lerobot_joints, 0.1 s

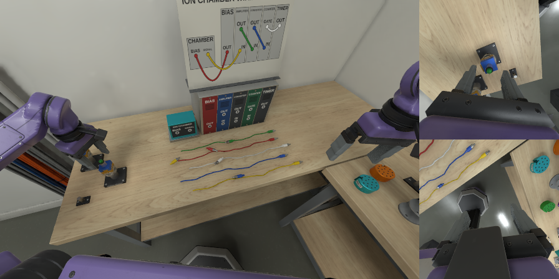R joints 169 75 35 119 -19 -128 84, 383 -341 271, 0 0 -100, 0 -100 0, 94. L joints 128 94 61 119 50 122 -117, 394 417 146, 0 0 -100, -98 20 0, 56. Torso joints 745. Base. Camera 127 7 606, 64 5 -77, 8 -100 0
{"right_j1.pos": 169.2, "right_j2.pos": 74.5, "right_j3.pos": 34.7, "right_j4.pos": 119.5, "right_j5.pos": -19.4, "right_j6.pos": -127.5, "right_j7.pos": 83.6, "right_grip.pos": 100, "left_j1.pos": 128.2, "left_j2.pos": 93.7, "left_j3.pos": 60.5, "left_j4.pos": 119.2, "left_j5.pos": 50.2, "left_j6.pos": 122.2, "left_j7.pos": -117.5, "left_grip.pos": 59, "t1.pos": 744.6, "forward.pos": 0.0, "left.pos": 0.0, "turn_left.pos": 0.0}

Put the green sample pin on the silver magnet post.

{"right_j1.pos": 169.2, "right_j2.pos": 74.6, "right_j3.pos": 34.7, "right_j4.pos": 119.5, "right_j5.pos": -19.4, "right_j6.pos": -127.6, "right_j7.pos": 83.6, "right_grip.pos": 100, "left_j1.pos": 131.1, "left_j2.pos": 91.7, "left_j3.pos": 64.4, "left_j4.pos": 117.5, "left_j5.pos": 48.6, "left_j6.pos": 131.2, "left_j7.pos": -122.6, "left_grip.pos": 59, "t1.pos": 744.7, "forward.pos": -0.1, "left.pos": 0.0, "turn_left.pos": 0.0}
